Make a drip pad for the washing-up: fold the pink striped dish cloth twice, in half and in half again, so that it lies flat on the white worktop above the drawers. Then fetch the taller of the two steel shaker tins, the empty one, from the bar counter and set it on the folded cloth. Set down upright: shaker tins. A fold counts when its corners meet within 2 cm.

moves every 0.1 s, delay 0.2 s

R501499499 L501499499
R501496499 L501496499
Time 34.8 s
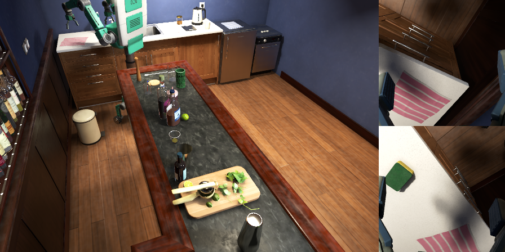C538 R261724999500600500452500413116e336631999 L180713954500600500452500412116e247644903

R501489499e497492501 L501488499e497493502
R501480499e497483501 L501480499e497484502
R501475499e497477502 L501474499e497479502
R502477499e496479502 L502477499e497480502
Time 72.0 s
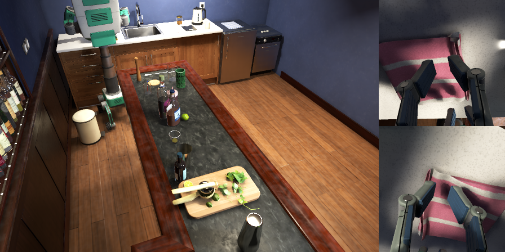C538 R225778999500600500413500450020e300707999 L206771999499600499587501549020e159687999

R501513500
R500510498501500500492
R499506497
R498501497500500500488
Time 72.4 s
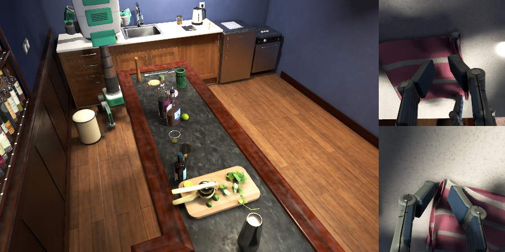C538 R226783999500600500413500450020e302710999 L206771999499600499587501549020e159687999

R496498497
R495498496
hold
hold
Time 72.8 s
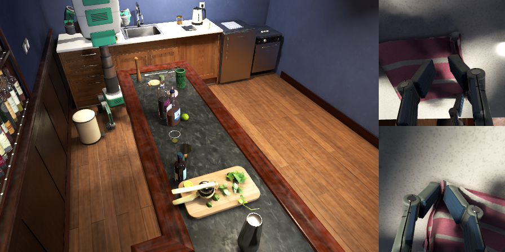C538 R225783999500600500413500450005e300711999 L206771999499600499587501549020e159687999

hold
R500499499500500500495
hold
hold
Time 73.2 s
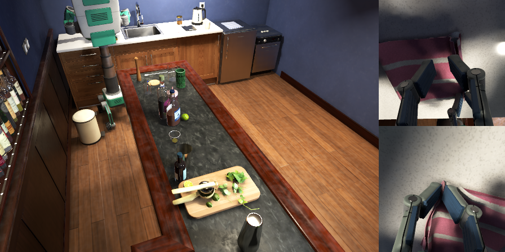C538 R225783999500600500413500450003e300711999 L206771999499600499587501549020e159687999

hold
R498497499
R496496499
R494496499
R493497499
R494498499500500500514
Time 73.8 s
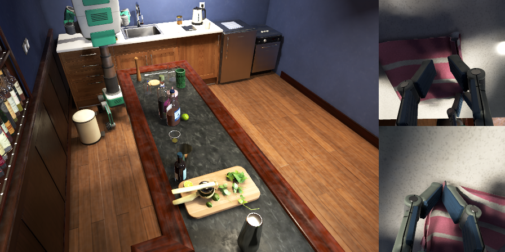C538 R224783999500600500413500450003e299710999 L206771999499600499587501549020e159687999

R496498499501500500513
hold
hold
hold
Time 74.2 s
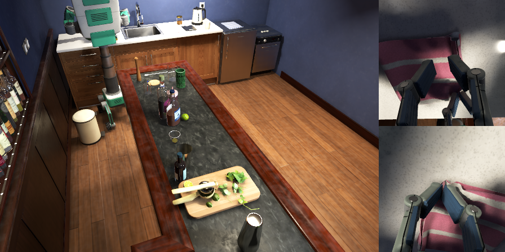C538 R222783999500600500413500450013e297710999 L206771999499600499587501549020e159687999

hold
R500496498
R500490498
R497485496
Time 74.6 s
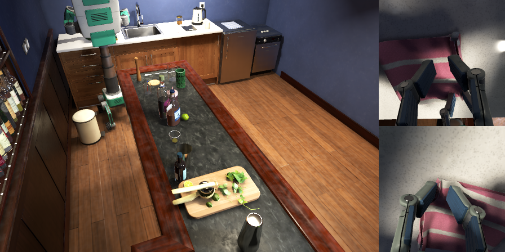C538 R222782999500600500413500450016e297710999 L206771999499600499587501549020e159687999

R494481494e494494499
R491483492e492497499
R489488492
R491493494
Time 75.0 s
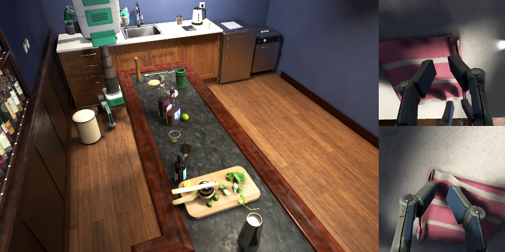C538 R220776999500600500413500450016e295707999 L206771999499600499587501549020e159687999

hold
R499498498
hold
hold
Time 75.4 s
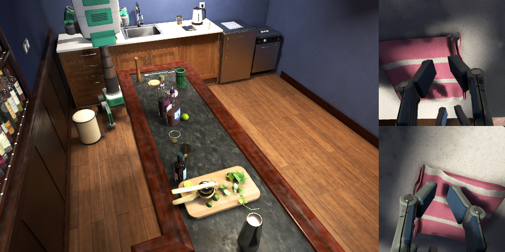C538 R218775999500600500413500450016e293706999 L206771999499600499587501549020e159687999

L495508498500500499480
L491517497
L492523497
L498521498
L502518499
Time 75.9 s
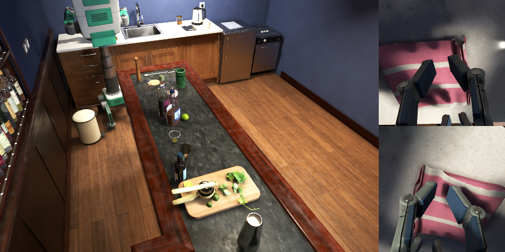C538 R218775999500600500413500450016e293706999 L203779999500600499587500549012e158690999

L502514500
L501509500
L501505499501500500517
L502501499
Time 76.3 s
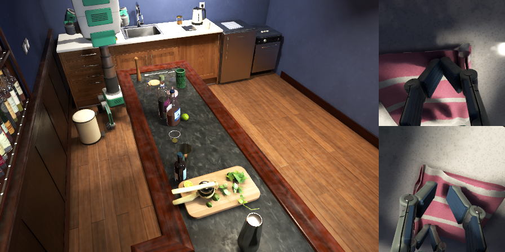C538 R218775999500600500413500450016e293706999 L204784999500600499587500549000e159694999

L504500500500500500534
L506500502
L508500503500500500540
L508501503500500500535
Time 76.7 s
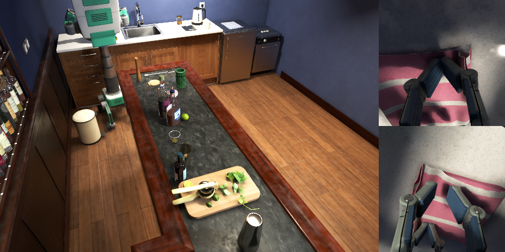C538 R218775999500600500413500450016e293706999 L206784999500600500587500549016e161695999

L509502503
L508501503
L507501502e505510502
hold
